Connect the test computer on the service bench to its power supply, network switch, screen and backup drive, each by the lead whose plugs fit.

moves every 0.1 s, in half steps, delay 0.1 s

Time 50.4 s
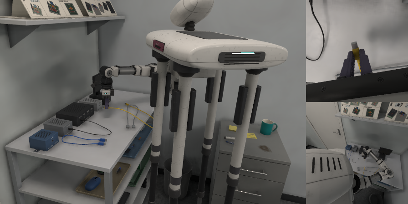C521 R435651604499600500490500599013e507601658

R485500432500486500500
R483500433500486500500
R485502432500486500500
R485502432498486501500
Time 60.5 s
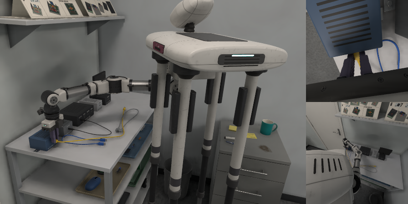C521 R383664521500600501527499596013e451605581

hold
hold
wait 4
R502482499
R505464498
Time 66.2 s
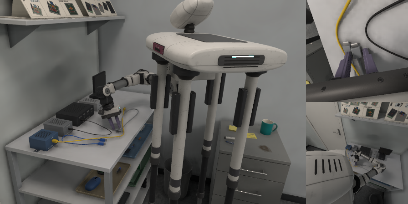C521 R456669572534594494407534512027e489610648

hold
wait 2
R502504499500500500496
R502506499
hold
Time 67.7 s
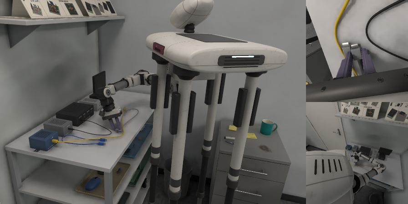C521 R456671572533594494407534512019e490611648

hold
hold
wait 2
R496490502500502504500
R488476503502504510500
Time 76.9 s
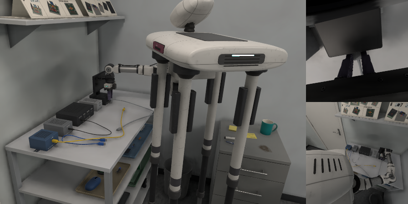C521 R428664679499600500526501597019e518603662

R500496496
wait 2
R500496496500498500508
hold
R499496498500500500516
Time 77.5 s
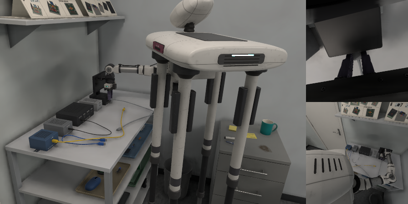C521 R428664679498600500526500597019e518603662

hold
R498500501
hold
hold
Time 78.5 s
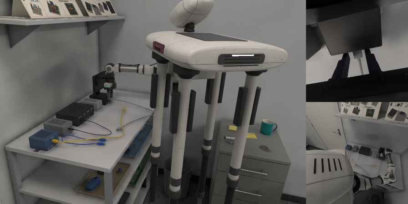C521 R428661679498600500526500597035e518602662

R519470494500512500500
R523480488498518501500e528480505
R526484484497524503500
R529486481497528503500
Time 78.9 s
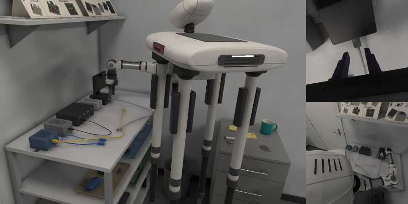C521 R433655677497600500536501593035e523599663

R527486477495530502503
R525492473495532502500
R525494473495534504500
R527496473495534504500
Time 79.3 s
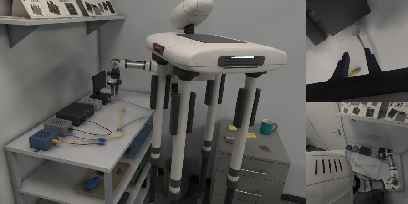C521 R438653672495600498556504583036e530598664

R525498473494534505495
R524500474494532505500e534500502
R522500475495530504500
R523500472496530506500
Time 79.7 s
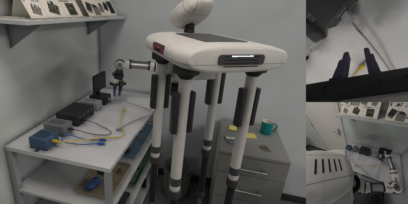C521 R443652666490599497574509567033e538599665

R523504472496530506500
R523504472496530506500
R522508471496528506500
R522510471496528506503e534506498
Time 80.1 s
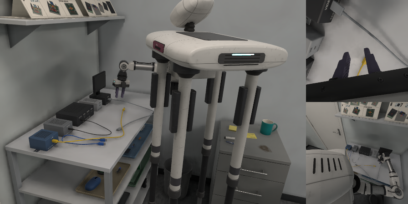C521 R448653660485599497586514549033e546600665

R521510473499530507500
R520510471499530507500
R520512471497528508500
R519514474497528508503
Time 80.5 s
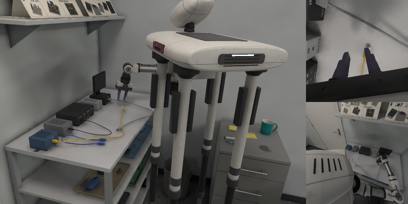C521 R452655655480598499593519530036e553601664

R518514477499528507495
R520514480498530505500e526506495
R519516483498530505500
R515518489500526504505
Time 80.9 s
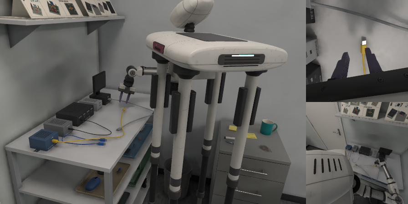C521 R456658650475597503597524510037e559604663

R511518491500520504500
R508514494500516504500
R507510497500512504500
R504506498
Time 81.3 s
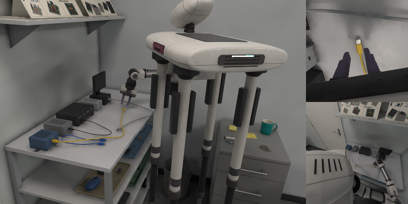C521 R458661648473596506596528496032e563607662

R500502500500502500500
R500500500
hold
hold
R500506500498500505497
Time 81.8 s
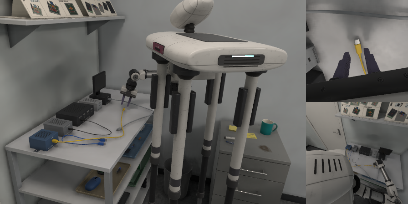C521 R459662648472596507596528494032e564607662

R499510498498500510493
R499518498495502513500
R498520496494500516500e531530486
R498524496495500513500
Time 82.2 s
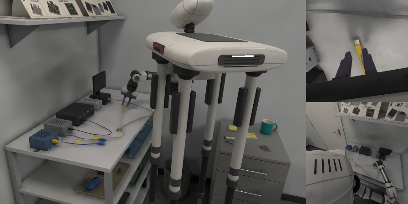C521 R459664648467594505594533493025e567611660

R497522497499500507496
R493522499
R492522501501500502500
R492518501
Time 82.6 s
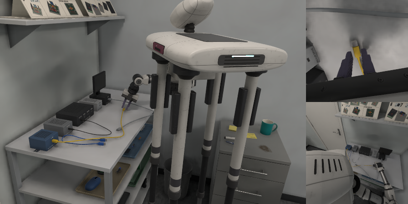C521 R458669647461592503592539492021e570616659

R496510500
hold
R497506499500500500503
hold
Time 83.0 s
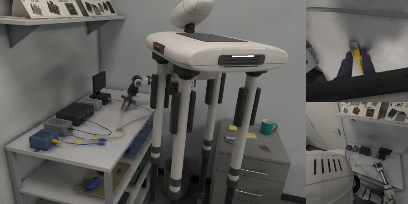C521 R457670648461592504592539492021e570617658

hold
R500506500500500500497
hold
hold
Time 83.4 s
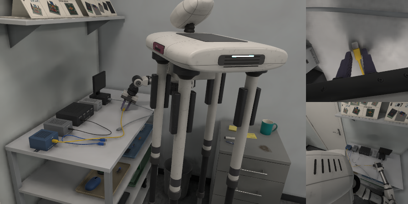C521 R457670648460592504591540493023e570617659

R499506498498500496478
R500504500499500492500
hold
hold
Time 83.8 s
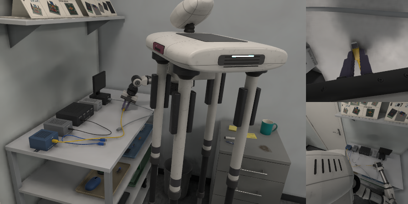C521 R457671648464593503593536492013e568617659

hold
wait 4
R500488500500498496500
R499474498500494489500
R499462498499488487500e475456513
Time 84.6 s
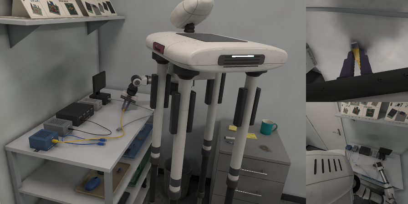C521 R457670648465594503593535493013e567616660

R499458498500484485500
R494460496500480485500
R485466491500478485500
R477470484501476487500
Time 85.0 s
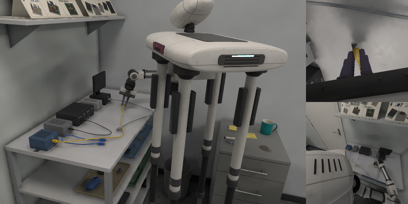C521 R457662647474597500597526503013e561607662

R471470478501474488500
R464474474502472490500
R460478470502472490500
R458482464502472490500
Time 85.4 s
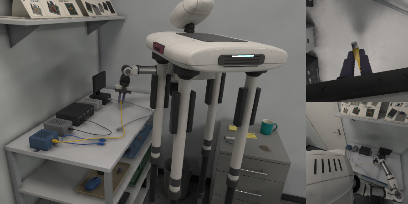C521 R451656643483598496596517521013e549602664

R457486462503472492500e428478499
R461490461504470494500
R463494462504470494500
R466498463504472494500
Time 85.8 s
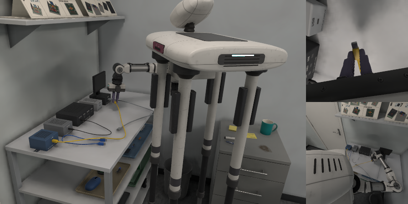C521 R442653635490599496591511541013e535598664

R469500464504472494500
R471500460503472497500
R474502457503470497500
R473502455503470497500e445490485
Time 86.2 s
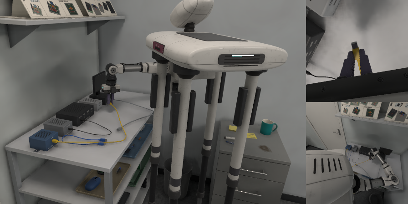C521 R436653627495600497581506559013e523597663

R473504453505470496500
R473504453503472497500
R473504453503472497500
R473506453503472497500
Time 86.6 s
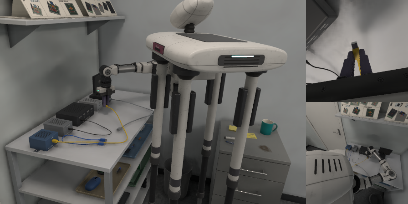C521 R430653618498600499567502575013e512596660

R474506450502472499500
R474508450500472500500
R472512451500472500500e455502478
R469520450501470502500
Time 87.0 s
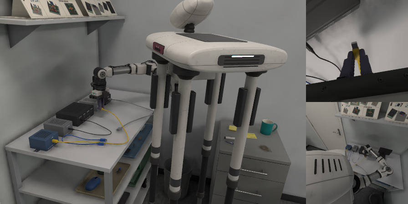C521 R424655608500600500550500586013e502596656

R468528448501470502500
R468532453501474502500
R467532460500480500500
R465522476500488500500
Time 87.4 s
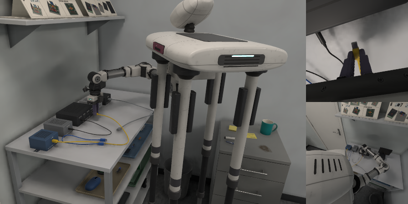C521 R418660598499600500532500595013e492599650

R468514492
R471506504e484498488
R476504506
R485502505
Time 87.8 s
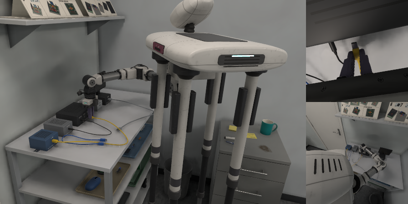C521 R411663595500600500526500596013e486601646

hold
hold
hold
R498498501
R496498500
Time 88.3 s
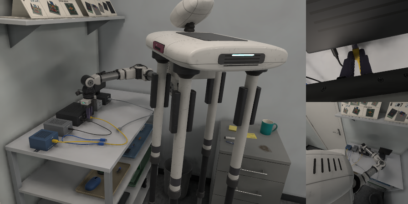C521 R409664595499600500527500596013e485601645

R494498501
R494500501
R494500501
R494500501
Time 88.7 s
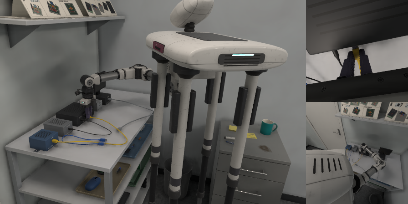C521 R408663596499600500527500596013e484601645

R494500501
R495500502
R495498502
R495498502
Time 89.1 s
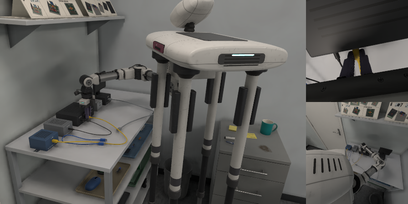C521 R407664596500600500527500596013e484601644

hold
hold
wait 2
R495500502
R492498501
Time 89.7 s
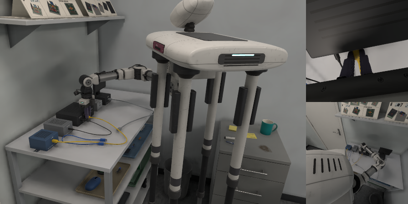C521 R407664596500600500527500596013e483601644

R490498502
R490498502
R488498503
R486500502
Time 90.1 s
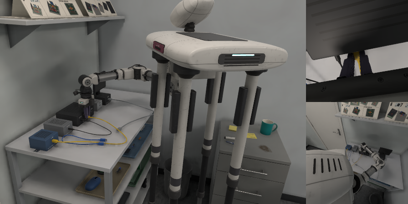C521 R406664596500600500527500596013e483601644

R484500503
hold
R487500501500498504500
hold
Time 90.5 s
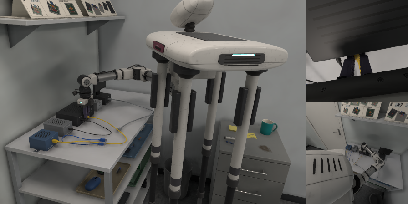C521 R405664596501600500527500596013e482601643

hold
R492498501
R494498501
R497498499
R499498498
R501498497
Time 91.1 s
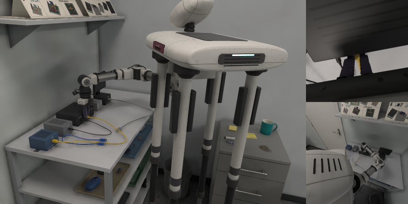C521 R405664596500600500526500597013e482601643

hold
R501498497
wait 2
R502498499500500500515
hold
R499498498500500500514
hold
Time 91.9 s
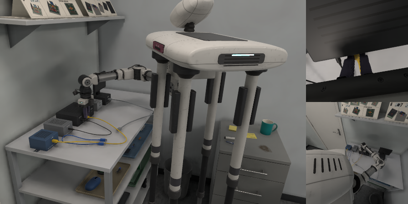C521 R405664596499600500526500596013e483601644

hold
hold
hold
hold
hold
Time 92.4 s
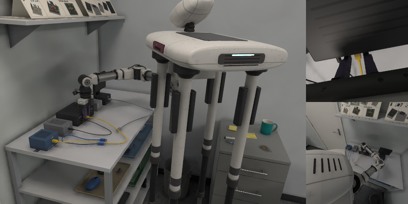C521 R405663596499600500526500596027e482601643

hold
R503480501
R506462499499498498500e503474501
R512458497499496498500
R517470495500494500500
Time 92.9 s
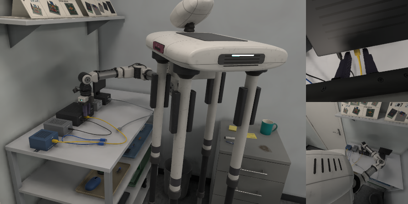C521 R406659596499600500525500597027e483599644

R521482493500488500500
R525490493500484500500
R529494491499478498500
R534494492497474499505
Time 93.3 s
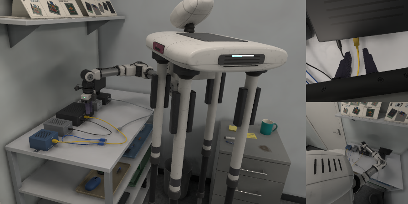C521 R410655595499600500517500599027e485597645

R535494491497470499500
R535496489498466501503
R536498488497464499500e519498513
R538498487497464499500
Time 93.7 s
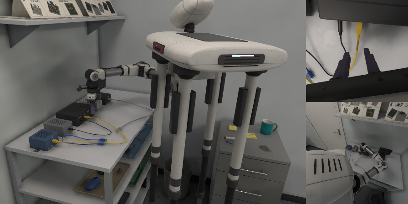C521 R417654592499600498494502600032e489597648

R541498488497464499500
R541500488497466499500
R541500488497468497500
R539500489497468497500
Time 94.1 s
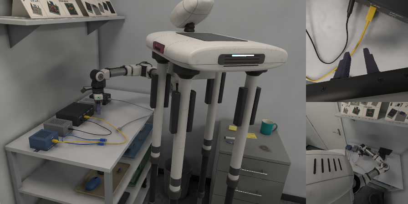C521 R426654590501600497469503595030e493598651

R538500487497470499500e517498510
R537502486497470499505
R538502483497472497500
R537504479497472497500
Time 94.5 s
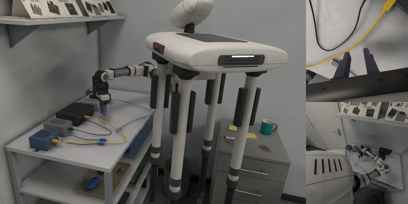C521 R434654587503600495449506586031e497598653

R537506479497472497497
R537508479497470497500
R539508478498470496500
R539510478498472496500
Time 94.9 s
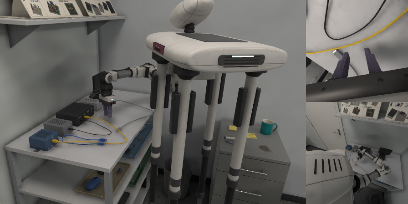C521 R441655583505600493433509573035e498600654

R539510478498472496500e503504503
R539510480497472497500
R538510481497470497500
R535512485498472496500
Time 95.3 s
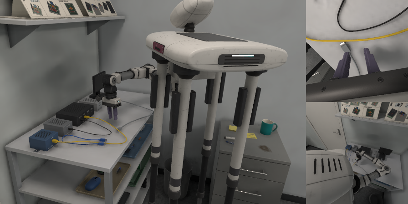C521 R450657579509599493419511558032e499602654

R529514487499474498500
R526518489499478498500
R518518492499484498500
R513514494499490498500
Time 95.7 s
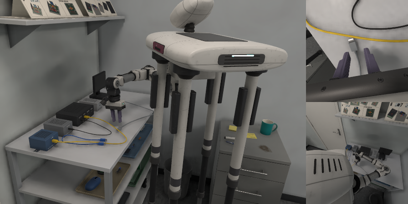C521 R456660576511599495410513543032e499604655

R507506497499494498500
R504502498
hold
hold
R502504499502500504500
